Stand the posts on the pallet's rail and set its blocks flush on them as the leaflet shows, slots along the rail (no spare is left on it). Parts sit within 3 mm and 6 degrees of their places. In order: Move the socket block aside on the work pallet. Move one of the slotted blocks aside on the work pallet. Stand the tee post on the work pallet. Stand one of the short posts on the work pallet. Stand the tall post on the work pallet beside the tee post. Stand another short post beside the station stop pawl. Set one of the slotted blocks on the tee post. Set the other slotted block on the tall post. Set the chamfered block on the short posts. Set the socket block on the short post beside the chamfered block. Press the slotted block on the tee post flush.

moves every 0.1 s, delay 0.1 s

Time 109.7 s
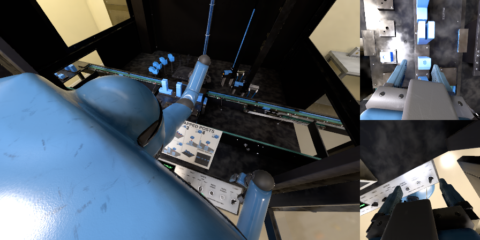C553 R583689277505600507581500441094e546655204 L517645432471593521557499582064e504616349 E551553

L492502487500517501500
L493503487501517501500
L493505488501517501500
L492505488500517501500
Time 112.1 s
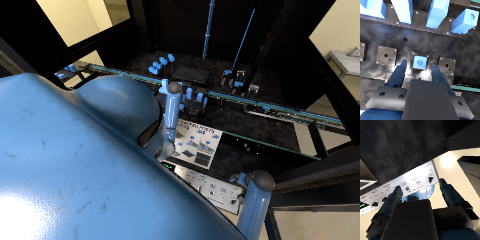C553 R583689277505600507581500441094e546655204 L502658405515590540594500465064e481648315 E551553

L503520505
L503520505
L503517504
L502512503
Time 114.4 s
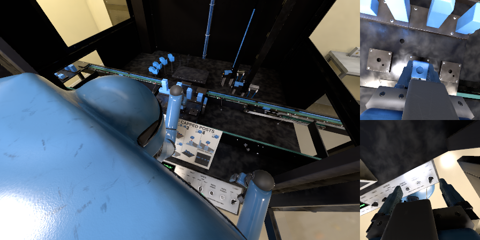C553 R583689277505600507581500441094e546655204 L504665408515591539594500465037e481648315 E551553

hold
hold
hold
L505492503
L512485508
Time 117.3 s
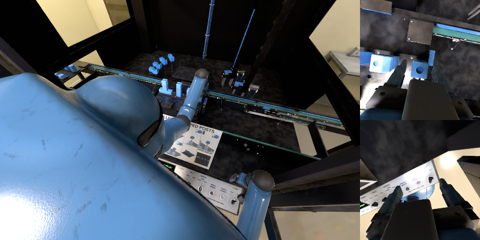C553 R583689277505600507581500441094e546655204 L541656431515591540593500464064e501629339 E551553

hold
L500499498
L500499497499500499460
L501499498499500500460
L500499500500500500460
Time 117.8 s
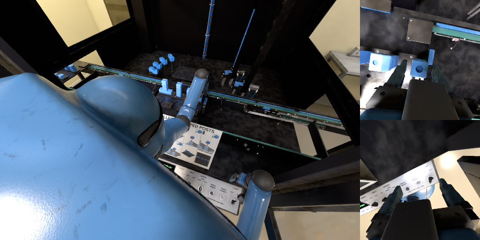C553 R583689277505600507581500441094e546655204 L541655430516591539593499464061e501629339 E551553

L500499500500500500460
L500500500500500500460
L500500500
L500499500
L500496500
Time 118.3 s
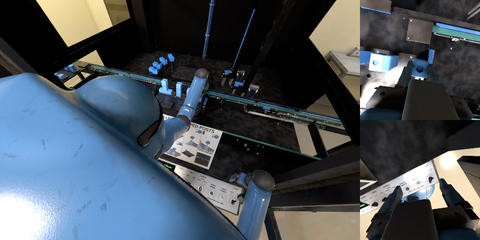C553 R583689277505600507581500441094e546655204 L541655431515591539593500464037e501629339 E551553

L500494500
L500495500
hold
hold
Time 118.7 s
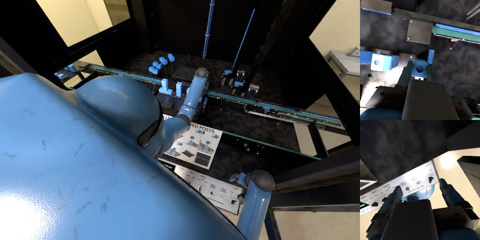C553 R583689277505600507581500441094e546655204 L541654431515591539593500464037e501628340 E551553

hold
L499502500
L498504501
L498504501
L499502501501501500527
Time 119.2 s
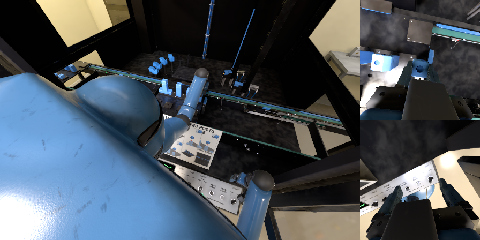C553 R583689277505600507581500441094e546655204 L541655431515591539593500464037e501628339 E551553

L500501500
L500500500500500500500
hold
hold
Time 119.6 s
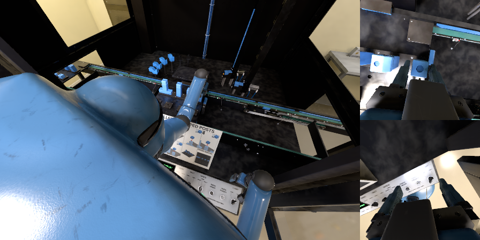C553 R583689277505600507581500441094e546655204 L541655431516591539593500464063e501629339 E551553

hold
hold
hold
L499490498
L497479497
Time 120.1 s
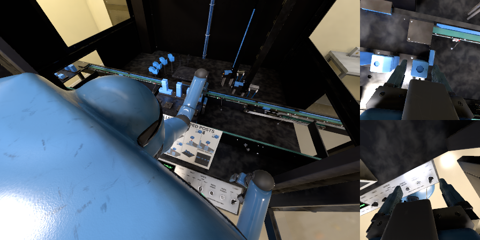C553 R583689277505600507581500441094e546655204 L540654431515591539593500464064e501628339 E551553

L490469498
L480466501
L468470506499499501500
L459477511498499501500
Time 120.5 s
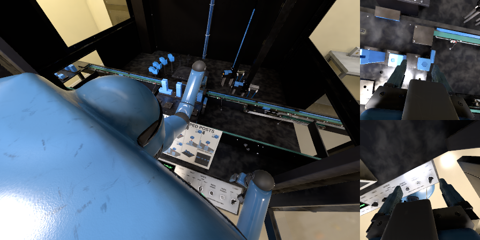C553 R583689277505600507581500441094e546655204 L532640432515591539593500464064e498626343 E551553

L454485515498500500500
L452491517498500500500
L452495517498500501500
L452496517498500501500
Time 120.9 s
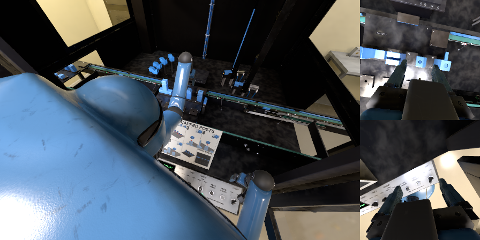C553 R583689277505600507581500441094e546655204 L512636439514592537593500464064e489622350 E551553

L453499517498500501500
L452500518
L452501518499499501500
L453501518498499501500
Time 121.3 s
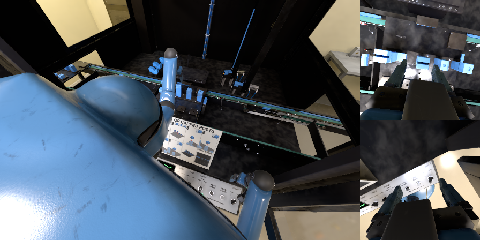C553 R583689277505600507581500441094e546655204 L493636446514593534593500464064e481618354 E551553

L455501517
L458500515499500501500
L466500512
L476499509
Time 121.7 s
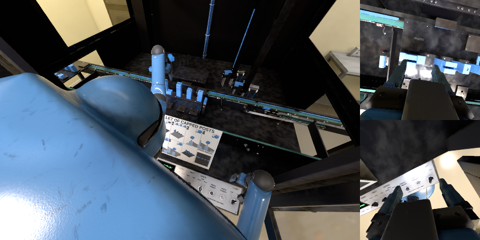C553 R583689277505600507581500441094e546655204 L473636454512594532594500465064e470608360 E551553

L487499504
L496500501
hold
hold
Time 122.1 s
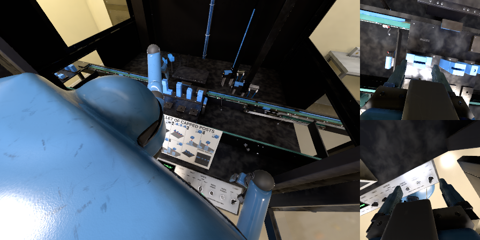C553 R583689277505600507581500441094e546655204 L469636455512594532594500465064e468607361 E551553

hold
hold
L501507501
L502515503
L502520503499501500500
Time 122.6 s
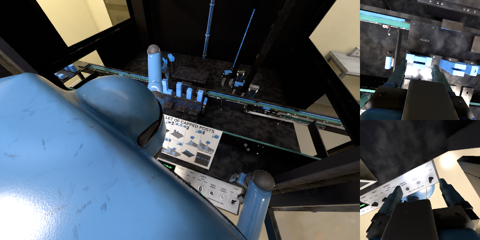C553 R583689277505600507581500441094e546655204 L470637455512594532594500465064e468607361 E551553

L502520504
L501517503
L501512502
L500506501
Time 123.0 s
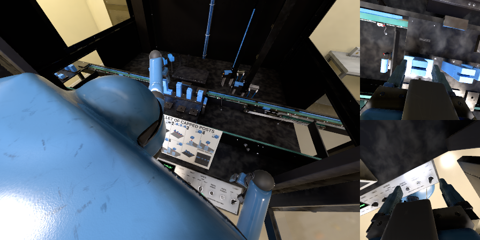C553 R583689277505600507581500441094e546655204 L470647457512594531593500464064e469607360 E551553

hold
hold
L500500499500500500460
L500500499500500500460
L500500500500500500460
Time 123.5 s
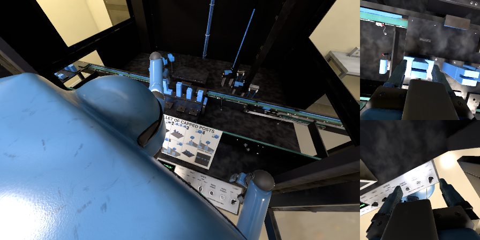C553 R583689277505600507581500441094e546655204 L470648457512594531593500464062e469607360 E551553

L500499500500500500460
L500499500500500500460
hold
hold
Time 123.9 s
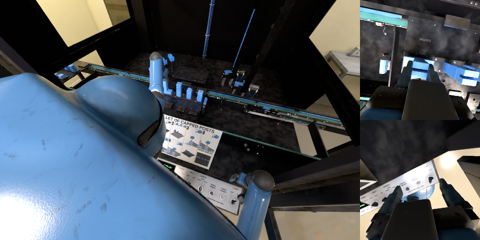C553 R583689277505600507581500441094e546655204 L471648457512594531593500464037e469607360 E551553

L500496500
L500494500
hold
hold
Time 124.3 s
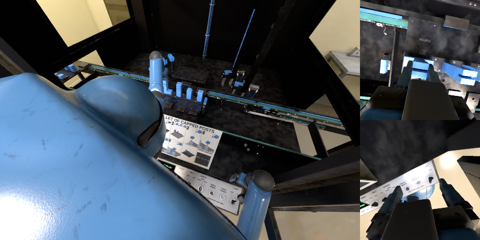C553 R583689277505600507581500441094e546655204 L471646457512594531593500464037e469607361 E551553

L500499499
hold
hold
L500501499
L500503499
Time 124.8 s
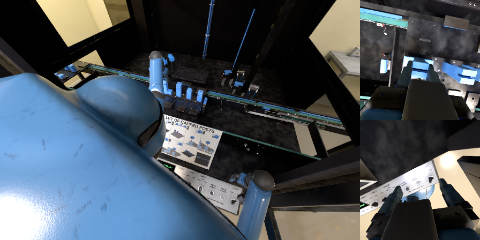C553 R583689277505600507581500441094e546655204 L471646457512594531593500464037e469607361 E551553

L500503499
L500502499500500500527
hold
L499500500
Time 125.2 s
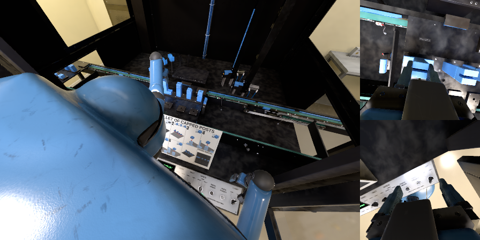C553 R583689277505600507581500441094e546655204 L471648457512594531593500464037e469608360 E551553

hold
hold
hold
hold
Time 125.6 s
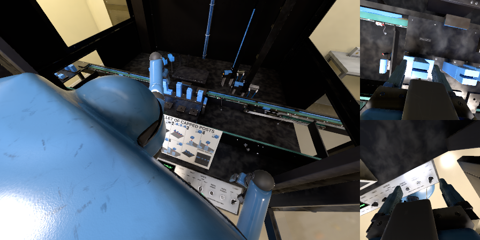C553 R583689277505600507581500441094e546655204 L470648457512594531593500464064e469608360 E551553

hold
L500489497
L500478493501500500500
L502473482502500499500
L505473470504499498500
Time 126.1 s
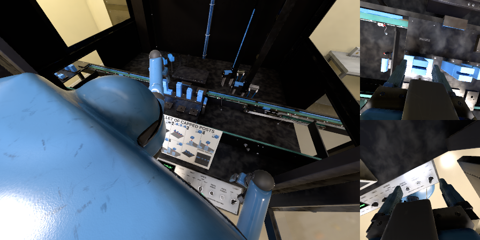C553 R583689277505600507581500441094e546655204 L470643455512594532593500464064e469609360 E551553

L507474462506499498500
L508475461507500497500
L507480467506500497500
L505486475504500498500
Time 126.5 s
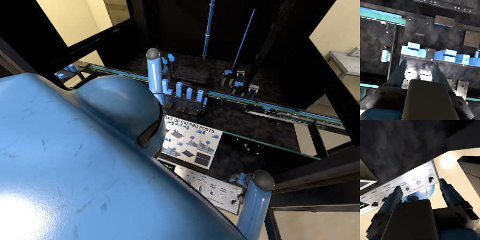C553 R583689277505600507581500441094e546655204 L473630439515590542594500465064e469625349 E551553

L503493486
hold
hold
hold
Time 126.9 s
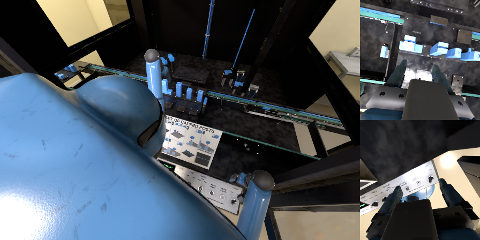C553 R583689277505600507581500441094e546655204 L474628434516588544594500465064e469626347 E551553

hold
hold
hold
hold
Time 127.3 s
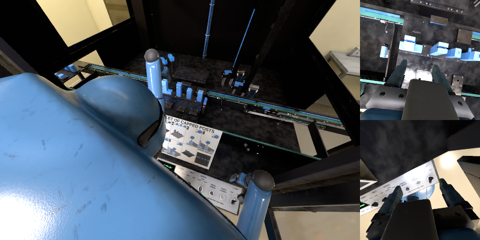C553 R583689277505600507581500441094e546655204 L474628434516588544594500465064e469626347 E551553

hold
hold
hold
hold
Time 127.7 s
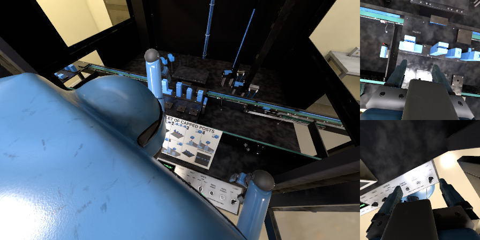C553 R583689277505600507581500441094e546655204 L474628434516588544594500465064e469626347 E551553

done
